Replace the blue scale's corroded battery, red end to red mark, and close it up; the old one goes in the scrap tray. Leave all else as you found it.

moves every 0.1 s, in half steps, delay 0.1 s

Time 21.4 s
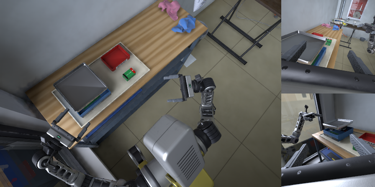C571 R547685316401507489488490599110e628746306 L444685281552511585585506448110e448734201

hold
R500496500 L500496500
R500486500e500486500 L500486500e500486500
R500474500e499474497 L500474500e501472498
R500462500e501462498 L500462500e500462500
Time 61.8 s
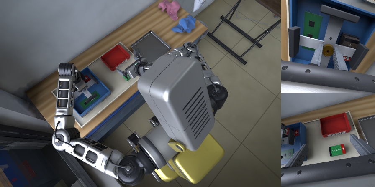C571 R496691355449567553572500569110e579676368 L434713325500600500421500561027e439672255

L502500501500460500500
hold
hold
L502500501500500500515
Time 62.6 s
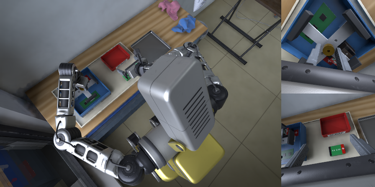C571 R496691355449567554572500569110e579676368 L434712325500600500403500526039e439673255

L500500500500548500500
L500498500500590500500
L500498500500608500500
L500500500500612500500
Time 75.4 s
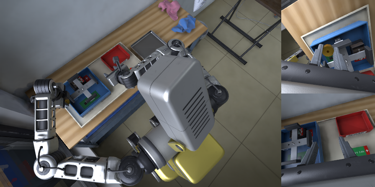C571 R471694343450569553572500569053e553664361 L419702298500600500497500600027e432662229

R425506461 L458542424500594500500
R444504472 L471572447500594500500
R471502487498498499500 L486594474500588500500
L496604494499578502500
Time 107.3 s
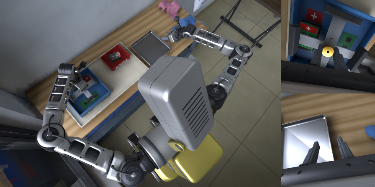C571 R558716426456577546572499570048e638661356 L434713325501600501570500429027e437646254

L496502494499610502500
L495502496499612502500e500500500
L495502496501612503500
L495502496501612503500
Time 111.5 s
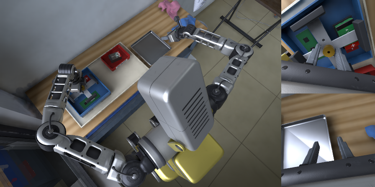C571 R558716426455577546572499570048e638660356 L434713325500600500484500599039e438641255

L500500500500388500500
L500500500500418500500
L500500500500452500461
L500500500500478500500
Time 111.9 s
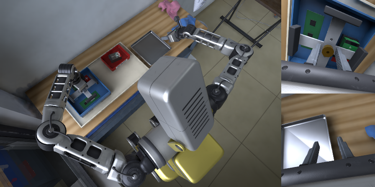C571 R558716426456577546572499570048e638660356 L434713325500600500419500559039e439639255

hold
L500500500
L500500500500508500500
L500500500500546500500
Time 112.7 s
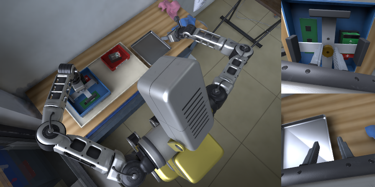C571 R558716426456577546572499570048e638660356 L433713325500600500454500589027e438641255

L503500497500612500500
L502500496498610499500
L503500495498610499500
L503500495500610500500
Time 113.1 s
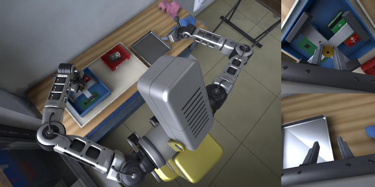C571 R558716426456577546572499570048e638660356 L433713325500600500536500593027e438643255

L503500495499610502500e498502495
L501500494499610502500
L502500492497610501500
L500500491497610501500
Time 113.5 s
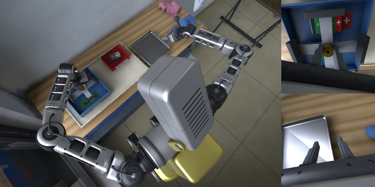C571 R558716426456577546572499570048e638660356 L434713326500600501594500535027e437644254

L500500491497610501500
L497500492499610502500
L497500492499610502500e499498497
L495500491499610502500
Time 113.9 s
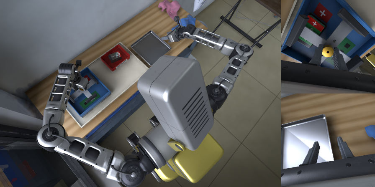C571 R558716426456577546572499570048e638660356 L434713326501600501588500453027e437647254

L494500493499610502500
L494500493501610503500
L494502495501610503500
L494502495501610503500
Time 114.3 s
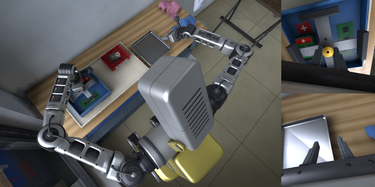C571 R558716426455577546572499570048e638660356 L435713325501600500523500403027e437647254

L493502497501610503500
L493502497501610503500
L495502497502610501500e499498497
L494502499502610501500
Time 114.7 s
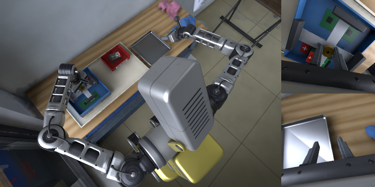C571 R558716426455577546572499570048e638660356 L434713325501600500443500418027e436649253

L494502499502602501500
L496502500502562501500
L496502500502520501500
hold
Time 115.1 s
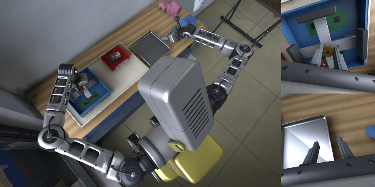C571 R558716425455577546572499570048e638660356 L434713324501600500404500473027e436649253

L497502501502500501500
L497502501502500501515
L497502501502500501512
hold
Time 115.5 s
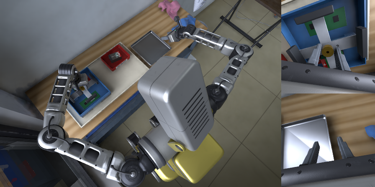C571 R558716426455577546572499570048e638660356 L434713325500600500403500475042e436649253

hold
L500498500500490500500
L500498500500450500500
L500500500500406500500
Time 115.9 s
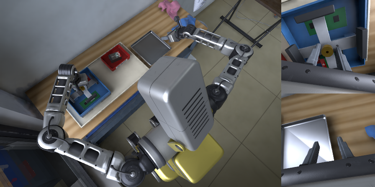C571 R558716426456577546572499570048e638660356 L434713324500600500406500467039e436649253

L500500500500388500500
L499498502500384500500
L499498502500382500500e502490501
L500500500500382500500
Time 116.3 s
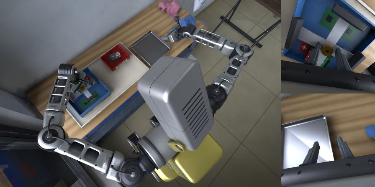C571 R558716426456577546572499570048e638660356 L434713325500600500462500407039e436649253

L500500500500384500500
L500500500500384500500
L500500500502384501500e502486501
L500500500502384501500
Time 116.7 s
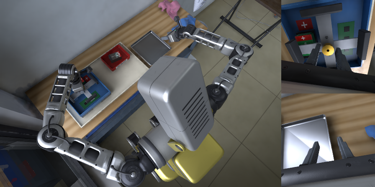C571 R558716426456577546572499570048e638660356 L434713325500600500549500413039e437648253

L500498500500384500500
L500500500501382498500
L500500500500382500500
L501498498500384500500
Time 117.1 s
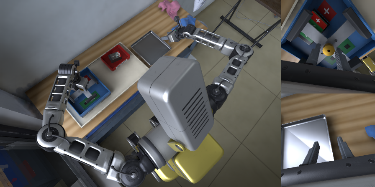C571 R558716426455577546572499570048e638660356 L434713325500600500599500484039e437646254

L500498500500384500500
L500500500500384500500e503490503
L500500500500384500500
L502500501500384500500
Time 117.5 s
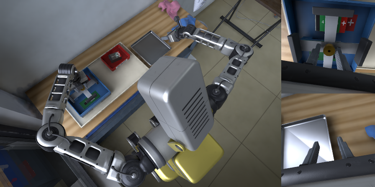C571 R558716426455577546572499570048e638660356 L434713325500600500575500566039e437644254

L500500500500384500500e504488506
L500500500500384500500
L500500500500382500500
L500500500500382500500
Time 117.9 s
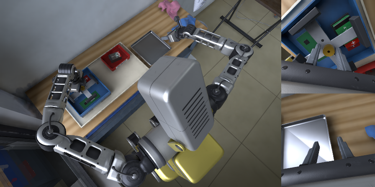C571 R558716426455577546572499570048e638660356 L434713325500600500496500600039e438642255

L500498500500384500500
L500498500500390500500e505484503
L500500500500418500500
L500500500500452500461
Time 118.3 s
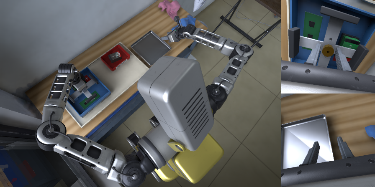C571 R558716426456577546572499570048e638660356 L434713325500600500423500563039e439639255

L500500500500478500500
L500500500
L500500500500498500500
L500500500500508500500
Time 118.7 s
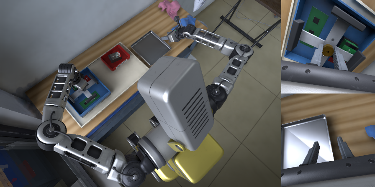C571 R558716426455577546572499570048e638660356 L434713325500600500414500551027e439638255

L500500500500548500500
L500500500500588500500
L500500500500606500500
L501500498500610500500
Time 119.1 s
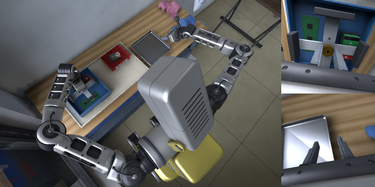C571 R558716426456577546572499570048e638660356 L434713325500600500444500583027e439640255

L501500498500610500500
L501500498500612500500
L502500496500612500500e497506497
L502500496500610500500
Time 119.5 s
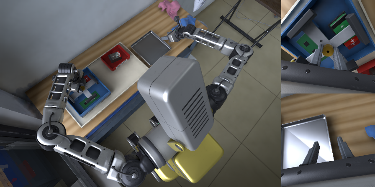C571 R558716426456577546572499570048e638660356 L434713325500600500526500597027e438643255

L502500496500610500500
L501500494500610500500
L501500494500610500500
L501500494499610502500e498502499
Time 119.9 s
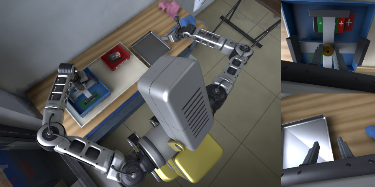C571 R558716426456577546572499570048e638660356 L434713325500600500589500545027e437644254

L499500493499610502500
L499500493497610501500
L497500492497610501500
L496500494499610502500
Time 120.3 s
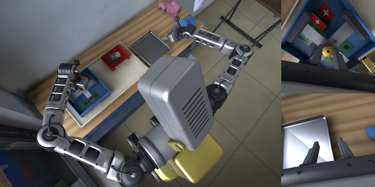C571 R558716426456577546572499570048e638660356 L434713325500600501593500463027e437646254

L496500494499610502500
L496500494499610502500e499500497
L496500494499610502500
L494500495501610503500
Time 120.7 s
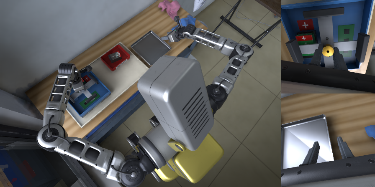C571 R558716426455577546572499570048e638660356 L434713325501600500534500406027e437647254

L494500495501610503500
L495502497501610503500
L495502497502610501500
L495502497502610501500e499498497
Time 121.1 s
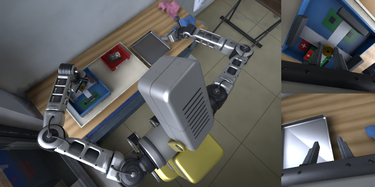C571 R558716426455577546572499570048e638660356 L434713325501600500452500412027e436649253

L495502497502610501500
L496502498502602501500
L496502500500562500500
L496500500500522500500
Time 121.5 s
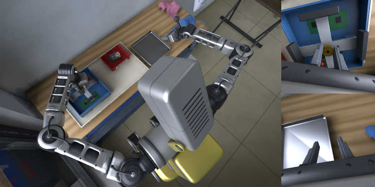C571 R558716426455577546572499570048e638660356 L434713325501600500404501471027e436649253

hold
hold
L497500501500498500514
L497500501500498500512
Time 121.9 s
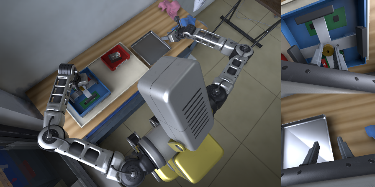C571 R558716426455577546572499570048e638660356 L434713325501600500403501475027e436649253

hold
hold
L501500498500492500500
L500500500500452500500
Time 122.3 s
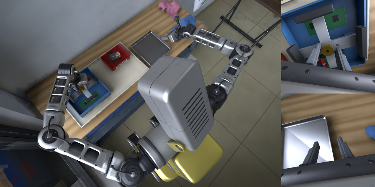C571 R558716426455577546572499570048e638660356 L434713325501600500403501474039e436649253

L500500500500410500500
L500500500500392500500
L500500500500388500500
L500500500500388500500e501492503
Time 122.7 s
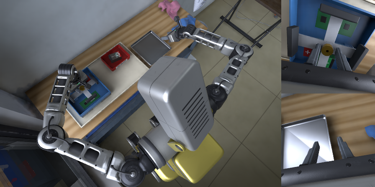C571 R558716426456577546572499570048e638660356 L434713325500600500440500420039e436649253

L500500500500388500500
L500500500500388500500
L500500500500388500500
L500500500500388500500e502490501
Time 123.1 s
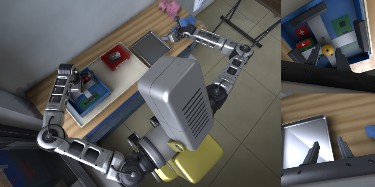C571 R558716426456577546572499570048e638660356 L434713324500600500522500402039e436648253

L500500500500388500500
L500498500500390500500
L500500500500390500500
L500500500500388500500
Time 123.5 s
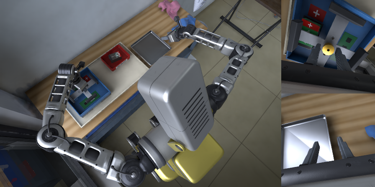C571 R558716426456577546572499570048e638660356 L434713324500600500588500452039e437646253

L500500500500388500500e503488503
L500500500500388500500
L500498500500388500500
L500500500500388500500
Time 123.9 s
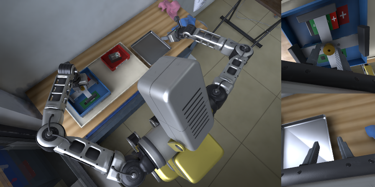C571 R558716426455577546572499570048e638660356 L434713324500600500594500535039e437644254

L500500500499388502500
L500500500500388500500
L502500501500388500500e505486504
L500500500500388500500
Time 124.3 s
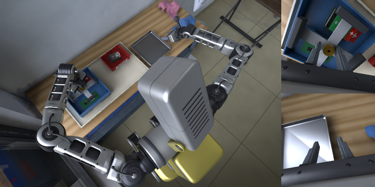C571 R558716426456577546572499570048e638660356 L434713324500600500534500594039e438643254

L500498500500396500500
L500500500500436500500
L500500500500478500461
hold
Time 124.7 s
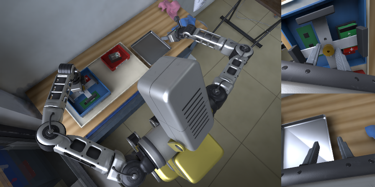C571 R558716426456577546572499570048e638660356 L434713325500600500474500597039e438641255

hold
hold
L501500498498510499500
L501500498498548499500
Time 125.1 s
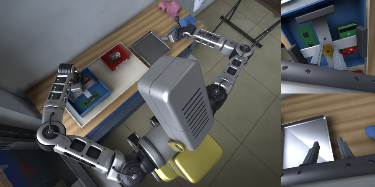C571 R558716426456577546572499570048e638660356 L434713325500600500475500597027e438641255

L501500498500590500500
L499500497500610500500
L499500497499612502500
L499500497499612502500
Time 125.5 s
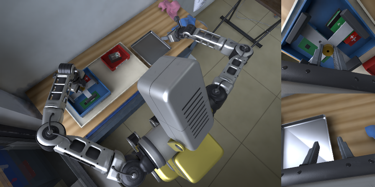C571 R558716426456577546572499570048e638660356 L434713325500600500541500591027e438643254

L500500496500612500500e498502499
L500500496499612502500
L500500496499614502500
L498500495499614502500
